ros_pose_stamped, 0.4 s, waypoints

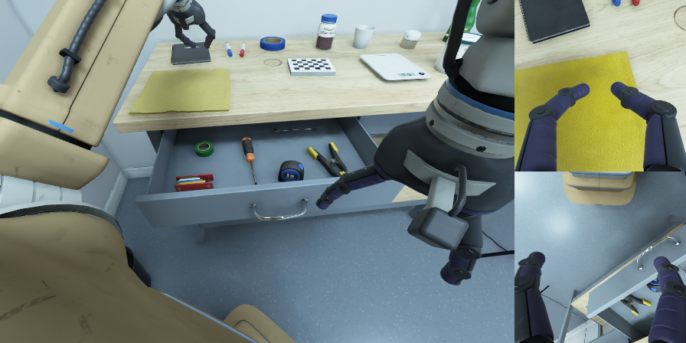R 284 12 258, 0 0 -100, 0 100 0, 126, tips 0 -74 146, 0 74 147. L 561 638 275, 50 35 -79, 57 -82 0, 24, tips 0 21 146, 0 -20 147. Camera 98 52 496, 53 42 -74, 62 -79 0
right_pose: {position: {x: 0.2839, y: 0.0119, z: 0.2577}, orientation: {x: 0.000, y: -1.000, z: 0.001, w: 0.001}}
right_gripper: {position: 0.1261}
right_thumb: {thumb_x: 0.0000, thumb_y: -0.0744, thumb_z: 0.1461}
right_index: {index_x: 0.0000, index_y: 0.0736, index_z: 0.1467}
left_pose: {position: {x: 0.5613, y: 0.6380, z: 0.2746}, orientation: {x: -0.904, y: -0.281, z: -0.308, w: 0.095}}
left_gripper: {position: 0.0245}
left_thumb: {thumb_x: 0.0000, thumb_y: 0.0208, thumb_z: 0.1463}
left_index: {index_x: 0.0000, index_y: -0.0203, index_z: 0.1468}

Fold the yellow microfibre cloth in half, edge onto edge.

right_pose: {position: {x: 0.2839, y: 0.0117, z: 0.2576}, orientation: {x: 0.000, y: -1.000, z: 0.001, w: 0.001}}
left_pose: {position: {x: 0.6477, y: 0.6530, z: 0.2096}, orientation: {x: -0.878, y: -0.245, z: -0.396, w: 0.110}}
left_gripper: {position: 0.0250}
left_thumb: {thumb_x: 0.0000, thumb_y: 0.0209, thumb_z: 0.1462}
left_index: {index_x: 0.0000, index_y: -0.0208, index_z: 0.1468}
